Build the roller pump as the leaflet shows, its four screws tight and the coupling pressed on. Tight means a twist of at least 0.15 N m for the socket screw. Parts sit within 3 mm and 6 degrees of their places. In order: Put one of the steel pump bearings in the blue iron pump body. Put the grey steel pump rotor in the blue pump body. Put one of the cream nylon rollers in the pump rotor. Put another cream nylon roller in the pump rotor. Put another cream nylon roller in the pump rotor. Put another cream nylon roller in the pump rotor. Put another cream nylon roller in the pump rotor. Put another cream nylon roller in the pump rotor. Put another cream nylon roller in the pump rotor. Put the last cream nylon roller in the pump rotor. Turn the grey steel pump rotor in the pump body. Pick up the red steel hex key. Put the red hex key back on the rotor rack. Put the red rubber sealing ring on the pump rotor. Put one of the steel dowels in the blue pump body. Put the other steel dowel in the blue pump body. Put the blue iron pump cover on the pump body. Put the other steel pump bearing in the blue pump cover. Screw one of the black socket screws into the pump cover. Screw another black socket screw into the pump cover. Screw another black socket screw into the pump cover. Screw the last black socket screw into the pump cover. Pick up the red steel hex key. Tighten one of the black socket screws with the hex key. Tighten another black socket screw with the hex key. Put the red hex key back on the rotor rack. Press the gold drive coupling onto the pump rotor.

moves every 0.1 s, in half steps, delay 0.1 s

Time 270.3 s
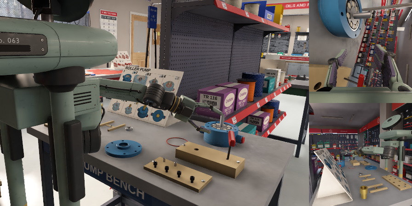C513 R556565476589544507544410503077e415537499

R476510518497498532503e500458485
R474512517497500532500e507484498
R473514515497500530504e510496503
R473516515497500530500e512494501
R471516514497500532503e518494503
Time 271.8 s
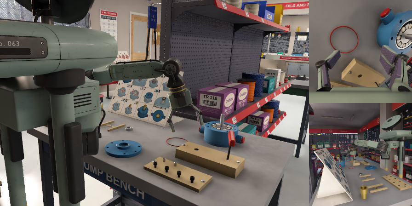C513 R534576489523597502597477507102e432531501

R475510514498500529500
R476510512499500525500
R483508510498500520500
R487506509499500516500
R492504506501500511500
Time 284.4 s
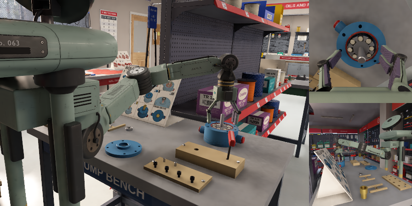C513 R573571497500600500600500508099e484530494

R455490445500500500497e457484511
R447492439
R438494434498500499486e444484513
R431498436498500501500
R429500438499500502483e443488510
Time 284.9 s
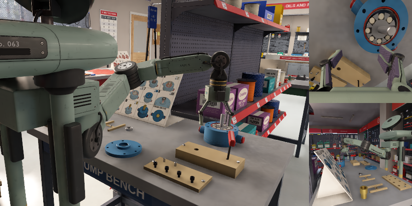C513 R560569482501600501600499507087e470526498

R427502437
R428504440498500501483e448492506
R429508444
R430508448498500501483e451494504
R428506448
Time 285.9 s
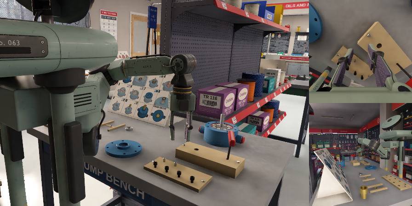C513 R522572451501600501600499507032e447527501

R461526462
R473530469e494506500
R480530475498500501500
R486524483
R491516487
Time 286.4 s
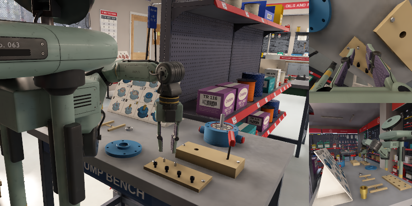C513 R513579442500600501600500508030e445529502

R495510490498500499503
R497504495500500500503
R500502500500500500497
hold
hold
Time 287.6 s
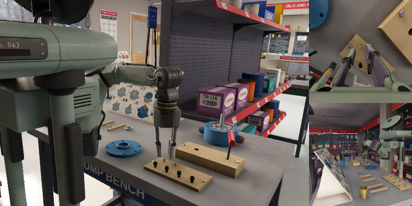C513 R512582441500600500600500508023e445530502

R500520500
R500518500
R500514500500500500497
R500510500
R500506500
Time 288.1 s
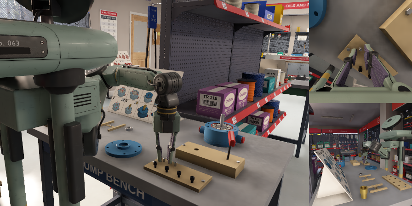C513 R512586441500600500600500508019e445531503

R500502500
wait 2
R500500500500500500493
hold
R501500498
hold
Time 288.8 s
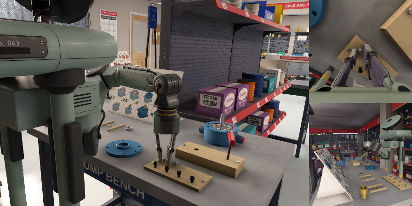C513 R512587441500600500600500508011e446531503

R500500500500500500496
hold
hold
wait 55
R500498500
R498496499
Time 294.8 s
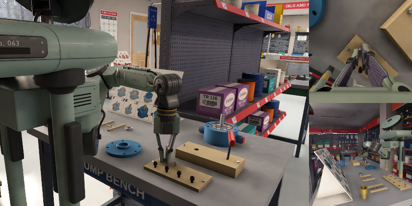C513 R512587441500600500600500508007e446531503

R499492498
R501488498
R501484498
R500484500
R500484500
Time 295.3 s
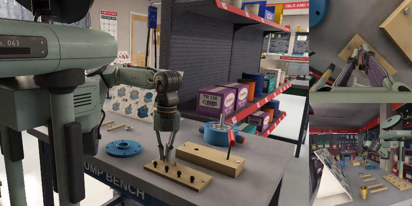C513 R512584440501600500600499508007e446530502

R500488500e497490495
R500490500
hold
hold
R500500500
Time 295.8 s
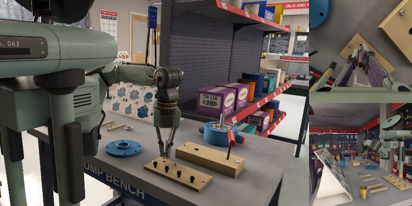C513 R512581440500600500600500508007e445528502

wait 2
R501498502
R503494503
R505486506
R507478510
R512470516
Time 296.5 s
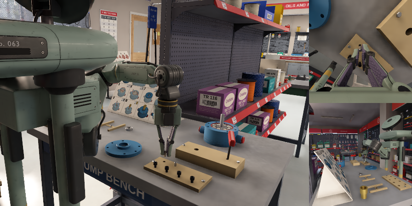C513 R513579442501600500600499508007e445528502

R517464521
R523462529e501490496
R530466540
R539476551
R547486561e514504502
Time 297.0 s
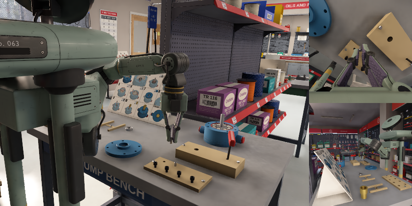C513 R520570451500600500600500508007e446527501

R555488570
R559490576e525506501
R563492579
R564492581e533506501
R562492580
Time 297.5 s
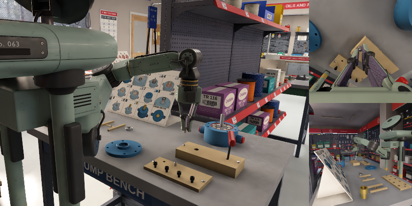C513 R535567471500600499600500508007e453529502

R561492582e538502497
R563492579
R561490576e546498493
R558492571
R555498568
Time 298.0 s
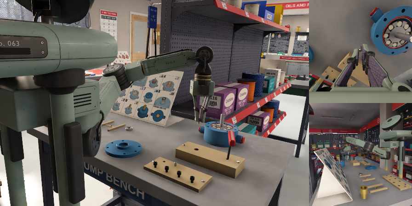C513 R551565491500600499600500508007e465530501

R549502560e545504490
R545504553
R537504546
R531506538
R520512525
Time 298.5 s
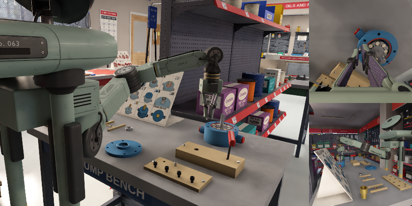C513 R562566505500600499600500508007e476532498

R511520512
R505518506e498502501
R501512502
hold
hold
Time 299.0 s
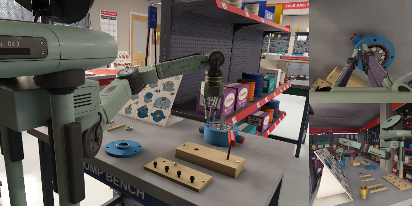C513 R563569507500600500600500508007e476533498

hold
R501502498
hold
R502504499
R502506501
R500506500
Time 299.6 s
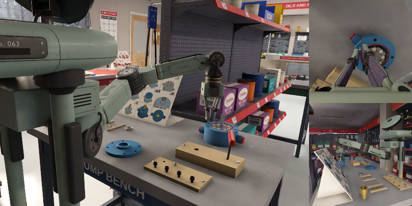C513 R564570506500600500600500508007e477534498

R500504500
R500504500
hold
hold
R500502500
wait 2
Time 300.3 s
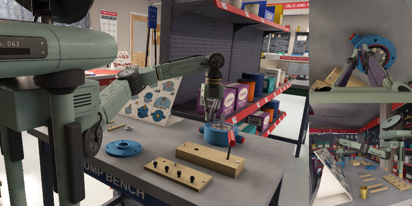C513 R564571506500600500600500508007e476534499

R500504500
R498506499
R498506501
R499506502
R500506500
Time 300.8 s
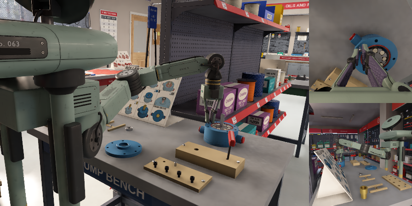C513 R563572507501600500600499508007e476535499

R500508500
R500508500
R500506500
R500504500
hold
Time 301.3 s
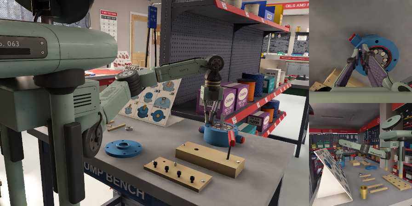C513 R563574507501600500600499508008e476536499

hold
hold
R500506500
hold
hold
R500506500
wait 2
R502504501499500502497
hold
R502502501
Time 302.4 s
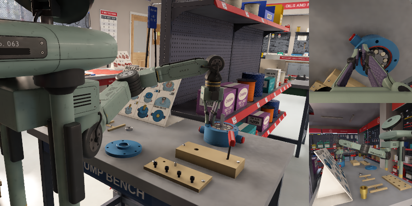C513 R564574507500600500600500508007e476536499

R500500500500500500507
hold
R500498500
hold
R500500500500500500505
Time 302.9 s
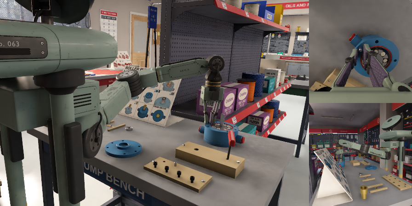C513 R564574507500600500600500508014e476536499

R500500500
R500498500
hold
hold
R500500500500500500503
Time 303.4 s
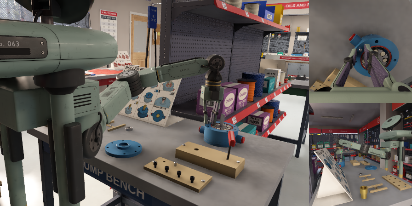C513 R564573507500600500600500508019e476536499

hold
hold
hold
R500496500
R500490500
R499482498
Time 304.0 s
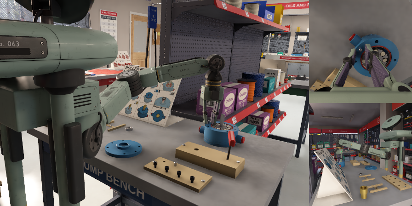C513 R564573507500600500600500508022e476535499

R495476494
R487478482e485484500
R476484468
R465490456
R461494449e458494509
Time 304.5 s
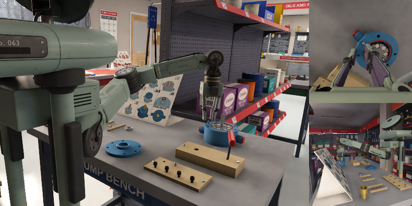C513 R560568502500600501600500508022e472532500

R458498438498500499500
R457500427e460492507
R455506418
R453510411498500501503e468494503
R452514407498500501503
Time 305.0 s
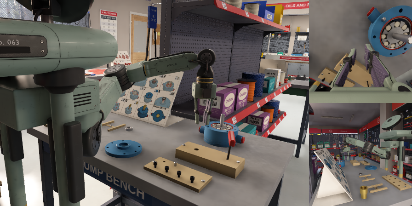C513 R548568483501600501600499508022e461531501

R454512407499500502503
R454510407499500502495e486490498
R454510407
R454512407e493488496
R453514409
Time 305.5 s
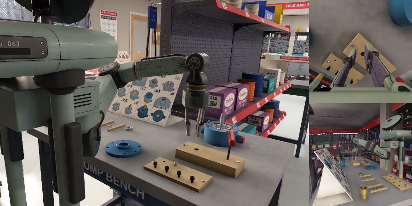C513 R536571458500600501600499508021e458528501

R456514414e502488494
R457516419
R460524430e505492497
R464534444498502501503e513514506
R472538461e521538514
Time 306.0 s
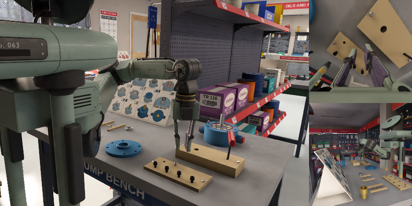C513 R524577438500600501600500508021e460527500

R482538476
R491536489498498499496
R497530495
R498522499
R500512500
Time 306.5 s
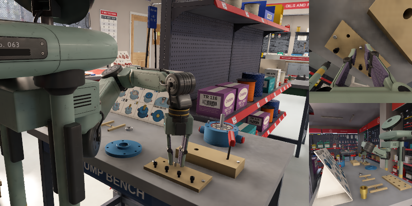C513 R521586433500600500600500508020e462533502

R500506500
hold
hold
hold
R501498502
R501498504500500500496
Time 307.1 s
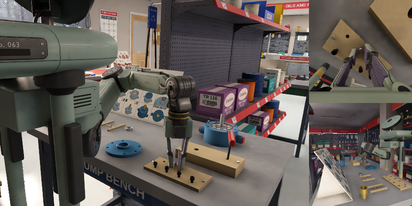C513 R521587433500600500600500508020e462533502

R501498504
R501498504
hold
hold
R500500500500502500484
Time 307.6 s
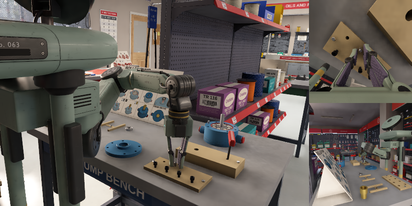C513 R521587434500600500600500508016e461533502

hold
R500500500500500500500
hold
hold
hold
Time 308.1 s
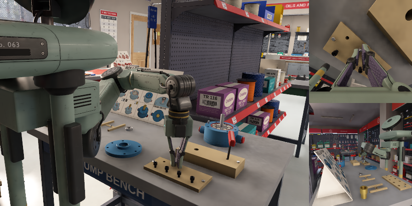C513 R521587434500600500600500507007e461534502

hold
hold
R500496500
R500492500
R500486500
R500480500
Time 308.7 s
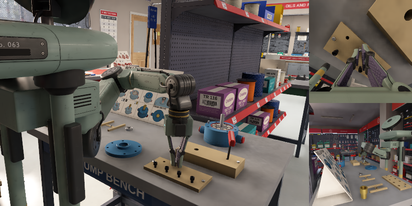C513 R521585434500600500600500507007e461533502

R505472506
R511468514
R517466521
R523464529e499488498
R532466534
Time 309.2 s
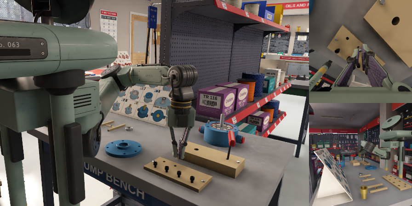C513 R524577438500600500600500507007e461531502

R540470541
R551476546
R558480550e519496493
R564482554
R565484556
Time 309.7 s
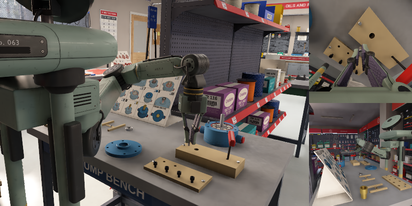C513 R536570450500600499600500507007e465531501

R567482555e531496492
R569482556
R570482554
R570486552e542496483
R573488550
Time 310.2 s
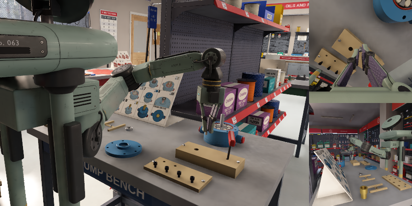C513 R554566464500600499600501507007e476530498

R575490549
R572496546e552500478
R571500543
R566500538
R563502535
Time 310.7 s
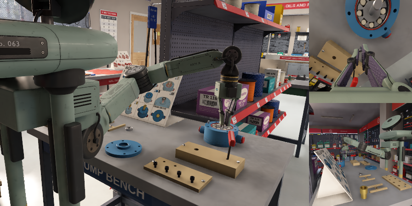C513 R573564477499600499600501507007e490531491

R555504535e543500473
R544506534
R536506533
R527510529
R517516520
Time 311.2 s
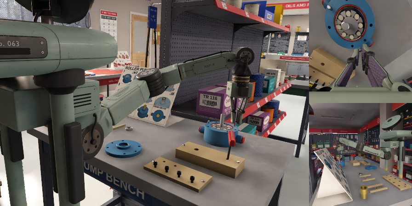C513 R585565486500600499600500507007e500533485

R508518509
R503516503
R501510502
hold
hold
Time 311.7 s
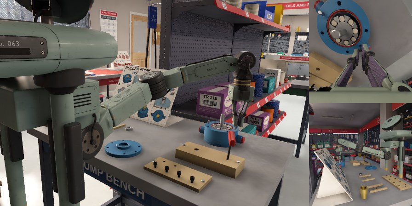C513 R587569488500600500600500507007e500534486

hold
R499500502
R499502504
hold
R499504502
R498506499
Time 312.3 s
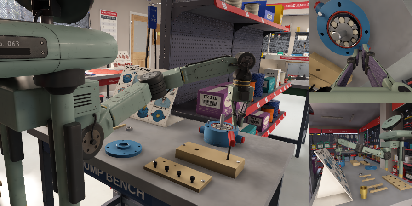C513 R587569489500600500600500507007e500535486

R498506499
R500506500
hold
R500504500
hold
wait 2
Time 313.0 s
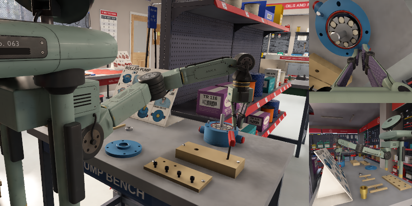C513 R587570489501600500600499507007e500535486

R502504501
hold
R500506500
R500506500
R500504500
R500504500
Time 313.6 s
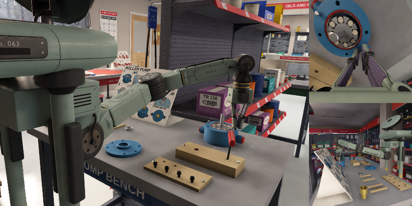C513 R587572489500600500600500507007e500536486

R500504500
hold
hold
hold
R500502500e498494499
R500504500
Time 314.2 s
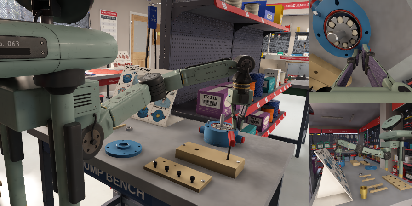C513 R587572489500600500600500507007e500536487

R500504500
R500504500
R500506500
hold
hold
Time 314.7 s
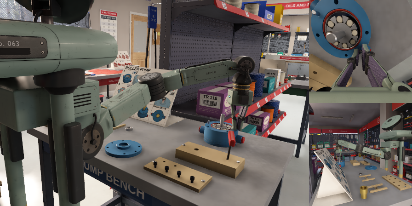C513 R587573489501600500600499507007e499536487

R500504500500500500507
R500504500500500500514
R500502500
hold
R500496500500500500493
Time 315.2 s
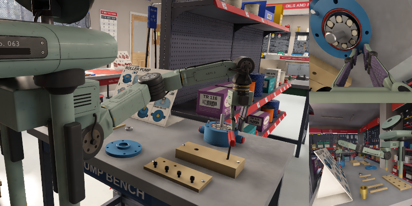C513 R587574489501600500600499507021e499536487

hold
R500498500
R500498500500500500506
hold
hold
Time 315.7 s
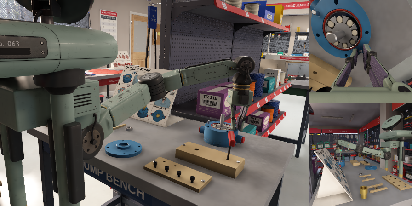C513 R587573489501600500600499507018e499536487

hold
hold
R498500499500500500503
hold
hold
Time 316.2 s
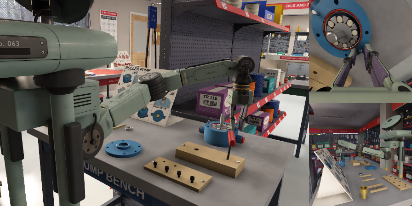C513 R587573489501600500600499507022e499536487

hold
R500494500
R500488500
R499480498500500500504
R496476493
